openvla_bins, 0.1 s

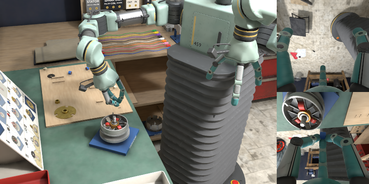R -79 34 1189, 37 73 57, 28 -67 68, 4, tips 0 -15 146, 10 7 146, -2 1 144. L 277 -19 903, -2 84 54, -73 -38 57, 142, tips 0 82 147, 71 -41 147, -71 -41 147. Base. Camera 1601, 2 -84 -54

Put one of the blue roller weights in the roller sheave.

131 133 125 128 128 128 0 128 128 128 128 128 128 128 128 128 128 128 128 128 128 128 255 128 128 128 128 128 128 128 128 128 128 128 128
